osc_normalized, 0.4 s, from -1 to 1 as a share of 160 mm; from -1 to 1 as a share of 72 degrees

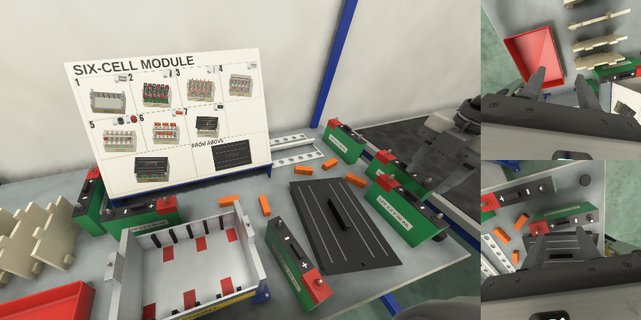R 261 -461 155, 0 0 -100, -100 -1 0, 50. L 319 342 216, 0 0 -100, 89 -45 0, 50. Base. Head -17 43. Camera 120 -24 440, 71 -21 -68, -29 -96 0

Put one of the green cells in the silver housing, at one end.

[-0.023, 0.002, -0.047, 0.000, 0.000, 0.000, 0.10, 0.003, 0.002, -0.002, 0.000, 0.000, 0.000, 0.08, 0.000, 0.000, 0.000, 0.000, 0.000]
